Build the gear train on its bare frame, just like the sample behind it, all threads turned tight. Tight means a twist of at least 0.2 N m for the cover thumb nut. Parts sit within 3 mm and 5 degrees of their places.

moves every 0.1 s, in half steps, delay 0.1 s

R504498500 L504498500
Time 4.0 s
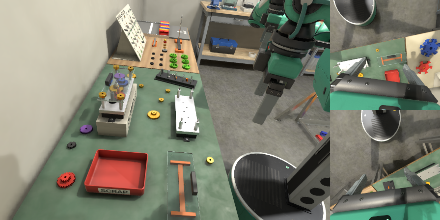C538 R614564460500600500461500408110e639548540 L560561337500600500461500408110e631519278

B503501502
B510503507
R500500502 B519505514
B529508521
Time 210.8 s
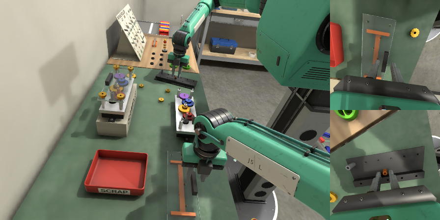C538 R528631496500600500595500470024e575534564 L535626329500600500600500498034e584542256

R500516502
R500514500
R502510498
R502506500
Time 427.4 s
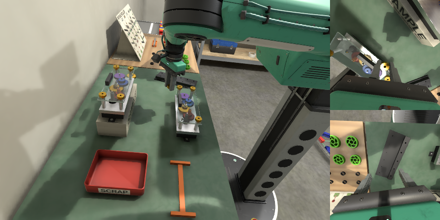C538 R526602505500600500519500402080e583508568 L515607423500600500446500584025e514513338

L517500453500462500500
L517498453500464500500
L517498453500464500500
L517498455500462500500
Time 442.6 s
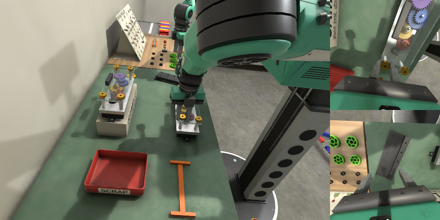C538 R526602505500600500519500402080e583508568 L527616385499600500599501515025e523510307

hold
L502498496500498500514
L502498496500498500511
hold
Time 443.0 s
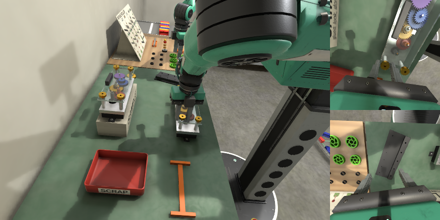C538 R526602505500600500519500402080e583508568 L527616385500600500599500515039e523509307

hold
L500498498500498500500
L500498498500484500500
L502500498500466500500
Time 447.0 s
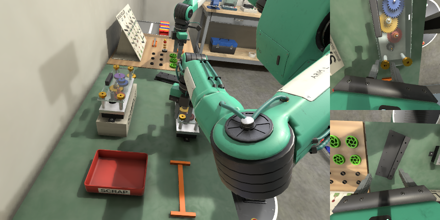C538 R526602505500600500519500402080e583508568 L527616384499600500595501468025e536550293

hold
L502498498500504500500
L502500498500516500494
L502500498500534500500
L502500500500564500500
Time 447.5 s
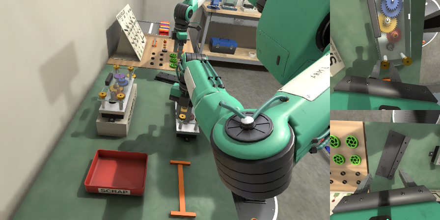C538 R526602505500600500519500402080e583508568 L527616384499600500593501463025e536550293

L502500500500592500500e488476504
L504500500500604498500e486470506
L504498500498604498500e486470506
L504498498500606500500e488474506
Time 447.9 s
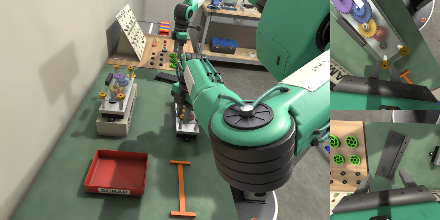C538 R526602505500600500519500402080e583508568 L527616385499600500556500417025e534545293

L504498498500606500500e488474504
L504498496498606500500e490474506
L504498496498606500500e490472506
L504498496498606500500e490474508
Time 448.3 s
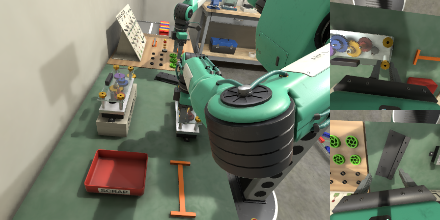C538 R526602505500600500519500402080e584508568 L527616385499600500481500402025e532539294

L504498494498606500500e490474506
L504498494498604500500e490472508
L504498494498606500500e490472508
L504498494498606500500e490472510
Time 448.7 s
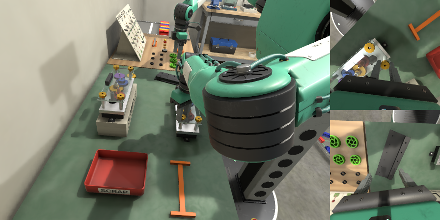C538 R526602505500600500519500402080e583508568 L527616385500600500418500443025e530534296

L502498494498606500500e490474510
L502498492498606500500e492474510
Re496502498 L500498492498606502500e492474510
L500498492498604502500e492472510
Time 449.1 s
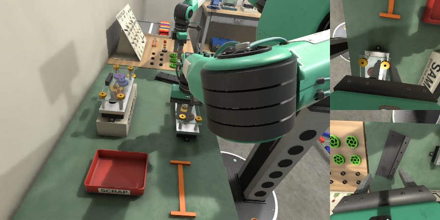C538 R526602505500600500519500402080e583508568 L527616386500600501400500508025e528528298

Re496504498 L500498492498604502500
L498498492498606502500
L498498492498606502500
L498498494498606502500
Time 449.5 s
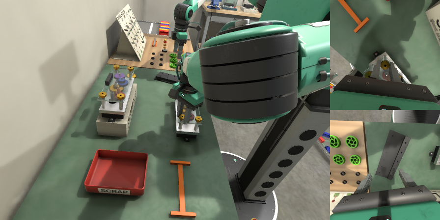C538 R527602505500600500519500402080e583508568 L528616385500600500442500582025e526523300

Re496498498 L498498494498606502500e490470516
L498498494498606502500e491468520
L498498496498606502500
L498498496498604502500
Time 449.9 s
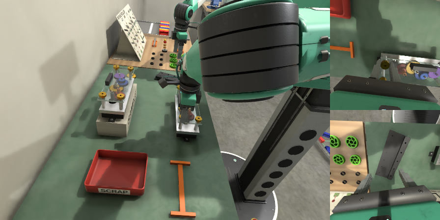C538 R526602505500600500519500402080e583508568 L528616385500600500517500599025e525518302

L500498496498606502500
L500498496500606502500
L500498498500602500500
L500496498498584500500
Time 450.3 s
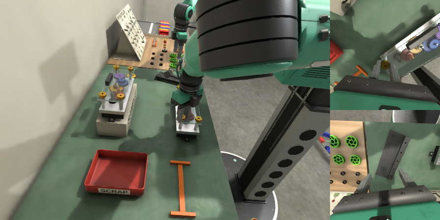C538 R526602505500600500519500402080e583507567 L528616385500600500581500559025e524513305

L500496498500562500500e496480514
L500496498500534500500
hold
hold
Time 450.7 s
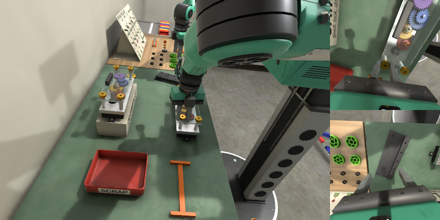C538 R526602505500600500519500402080e583508568 L528616384500600500599500516025e523509307

hold
L500496498500500502515
L500496498500500502511
hold
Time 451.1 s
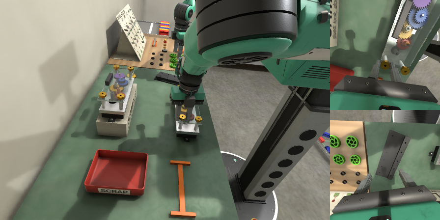C538 R526602505500600500519500402080e583508568 L527616384499600500599501515039e523509308

hold
L502500498500492500500
L502500498500476500500
L504500498502450500500
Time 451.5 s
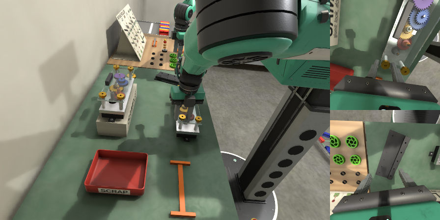C538 R526602505500600500519500402080e583508568 L527615384499600500598501519036e523509307

L504500498502422500500
L502500498500402500500
L502498498500396500500e504520490
L502498500500394500500e504520490
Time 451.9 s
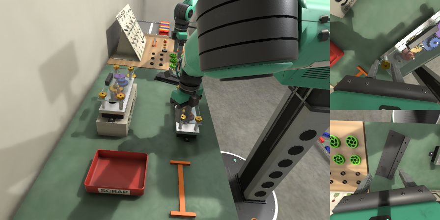C538 R526602505500600500519500402080e583508568 L527616384500600500570501571036e524513305

L502498500500394500500e504524490
Re494496498 L502498498500394502500e506526488
L502500498500394502500e506524486
Re500512500 L504502498500394500500e506528488
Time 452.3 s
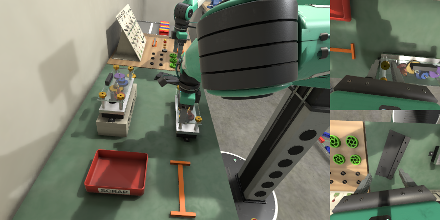C538 R526602505500600500519500402080e583507568 L527616385499600499500501600036e525518302

L502498500502394500500e506522488
Re492492496 L502498498500394502500
L502500498500394500500
L500498500502396500500
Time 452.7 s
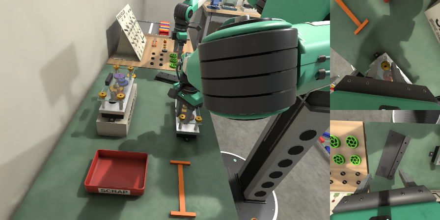C538 R526602505500600500519500402080e584509568 L527615385499600499430500571036e526523300

L502502498500394500500
L502498498500394500500
L502498498500394500500
L502500498500396500500e508524492
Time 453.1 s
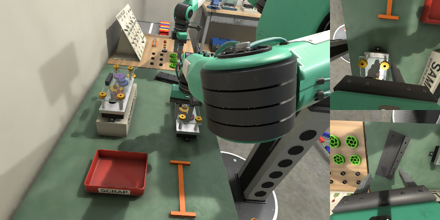C538 R526602505500600500519500402080e583508568 L527616385500600500400500501036e528529297

L504500500500394502500e506522494
L502498500500394502500e508526494
L504498498502394500500e510526492
L502498498502394500500
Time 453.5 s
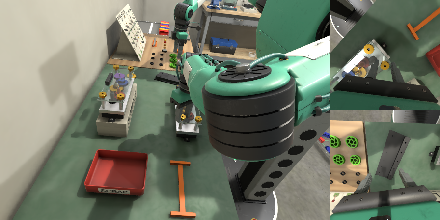C538 R526602505500600500519500402080e583508568 L527615385500600499428499430036e530534296

L502498498500394500500
L502498498500394500500
L500500498500394502500e508524496
L500500500500394502500e508522496
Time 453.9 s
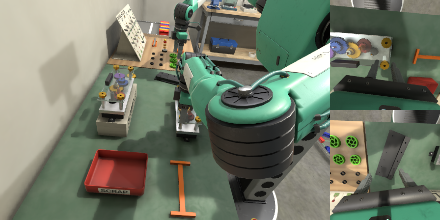C538 R526602505500600500519500402080e583508568 L527615385500600500498500400036e532540294

L502498500502394500500e510524496
L504498498502394500500e512526496
L502500498500396500500e512528496
L502500498500406502500e510526498
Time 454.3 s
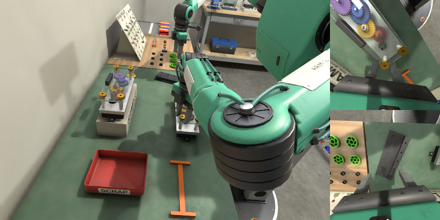C538 R526602505500600500519500402080e583508568 L527615385500600500562500421036e534545293

L502500498500426502500e508520498
L502500498500454500500e504514500
L502498500500478500500
hold
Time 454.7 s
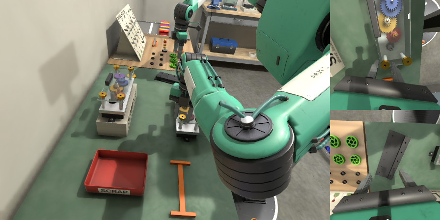C538 R526602505500600500519500402080e583508568 L527616384500600500594500467036e536550293

hold
L502500498500502500485
hold
hold
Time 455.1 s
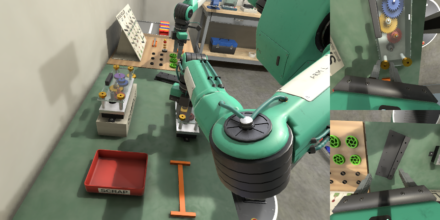C538 R526602505500600500519500402080e583508568 L527616385500600500594500467025e536550293

hold
L502498498500508500494
L502500496500522500500
L502500496500548500500
L502500496500580500500e492476500
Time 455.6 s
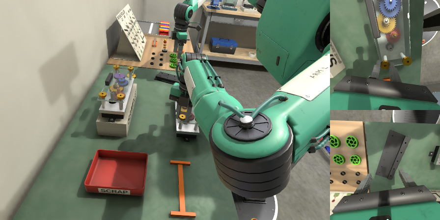C538 R526602505500600500519500402080e583508568 L527616385500600500592500460025e536550293

L502500496500600500500e490470502
L502500496500606500500e488470502
L502498496500606500500e488472504
L504498496498608500500e488472504
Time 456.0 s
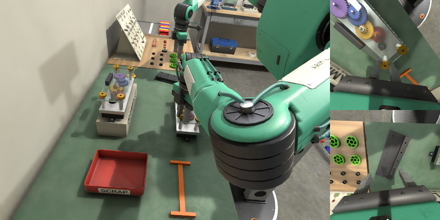C538 R526602505500600500519500402080e583508568 L527616385499600500548501412025e534544293

L504498496498606500500e490472506
L502498496498606500500e490472506
L502498494498608500500e488472506
L502498494498608500500e488472506
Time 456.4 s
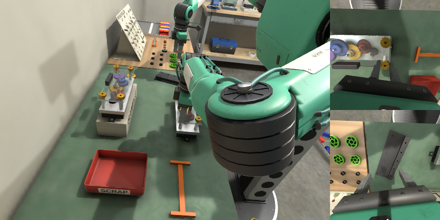C538 R526602505500600500519500402080e583507568 L527616385499600500473500404025e532539295

L502498494498606500500e490472508
L502498494498606500500e490472510
L502498494498606500500e490472510
L502498494498606500500e490472510
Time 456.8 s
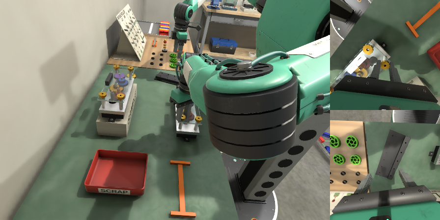C538 R526602505500600500519500402080e583508568 L527616385500600501413500451025e530533296

L502498494498606500500e490472510
L500496494498606502500e490470510
L500496494498608502500
L500498494498608502500
